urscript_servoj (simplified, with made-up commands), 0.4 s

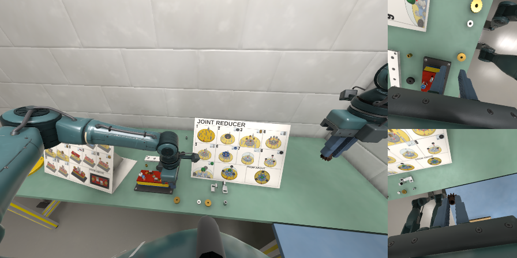R joints 106 73 -89 112 -80 104 -140, 391 -349 327, -1 -1 -100, 0 -100 1, 13. L joints 88 34 -109 112 81 -73 -10, 385 110 114, -1 1 -100, -100 0 1, 27. Torso joints 457. Base. Head 5 38. Camera 115 7 598, 78 7 -62, 9 -100 0
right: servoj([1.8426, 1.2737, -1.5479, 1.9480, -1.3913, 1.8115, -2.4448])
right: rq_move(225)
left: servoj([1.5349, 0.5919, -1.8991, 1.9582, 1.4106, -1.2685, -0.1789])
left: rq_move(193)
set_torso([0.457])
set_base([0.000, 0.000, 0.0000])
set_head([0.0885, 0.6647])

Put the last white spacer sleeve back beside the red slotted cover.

right: servoj([1.8437, 1.2728, -1.5472, 1.9478, -1.3901, 1.8125, -2.4438])
right: rq_move(255)
left: servoj([1.4807, 0.3118, -1.8882, 1.8613, 1.3890, -1.2698, 0.0154])
set_base([0.000, 0.000, 0.0001])
